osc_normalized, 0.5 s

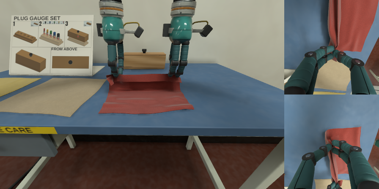R 553 -102 934, 1 0 -100, -100 1 -1, 0, tips 0 -8 146, 12 9 147, -12 7 147. L 552 84 934, 1 4 -100, -100 0 -1, 0, tips 0 11 144, 12 -2 146, -12 -1 146. Base. Head 0 29. Camera 198 0 1043, 88 0 -48, 0 -100 0

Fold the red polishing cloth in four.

[-0.254, -0.025, -0.075, 0.000, 0.000, 0.000, 1.00, 0.000, 0.000, 0.000, 0.000, 0.000, 0.000, 0.000, 0.000, 0.000, -0.264, -0.032, -0.077, -0.013, -0.005, 0.000, 0.99, 0.000, 0.000, 0.000, 0.000, 0.000, 0.000, 0.000, 0.000, 0.000, 0.000, 0.000, 0.000, 0.000, 0.000]
